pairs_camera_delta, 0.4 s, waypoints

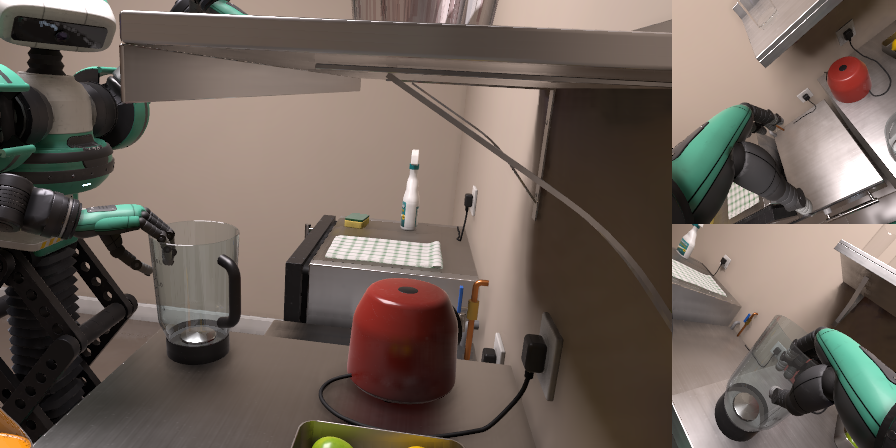R -287 59 890, 43 78 45, 77 -58 26, 19, tips 15 30 125, 21 66 125, 4 62 126, -12 65 122, -28 69 109. L -171 -267 1025, -6 97 24, -99 -9 14, 96, tips 15 12 123, 21 -106 124, 4 -106 125, -13 -107 122, -28 -104 102. Camera 448, 6 -97 -24

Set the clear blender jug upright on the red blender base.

R: position x=+0 y=+2 z=+0 rotation rx=+0.1 ry=+0.1 rz=+0.1 grip=-5 thumb thumb_x=-1 thumb_y=+1 thumb_z=+0 index index_x=+0 index_y=+1 index_z=+0 middle middle_x=+0 middle_y=-9 middle_z=+0 ring ring_x=+0 ring_y=-8 ring_z=+0 little little_x=+0 little_y=+1 little_z=+0 | L: position x=+0 y=+0 z=+0
